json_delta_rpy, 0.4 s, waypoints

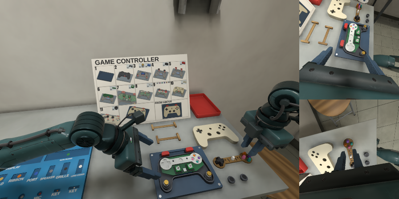R 380 -329 62, 0 0 -100, -99 -16 0, 22. L 342 -7 75, 12 -68 -73, -99 -17 -1, 99. Base. Head 0 36. Camera 117 0 449, 81 0 -58, 0 -100 0

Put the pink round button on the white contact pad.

{"right": {"rotation": {"roll": -0.1, "pitch": -0.1, "yaw": 0.0}}, "left": {"position": {"x": -4.1, "y": 26.2, "z": -9.7}, "rotation": {"roll": -12.7, "pitch": -1.9, "yaw": -0.2}, "grip": 1.00}, "base": {"forward": 0.1, "left": 0.1, "turn_left": 0.0}}
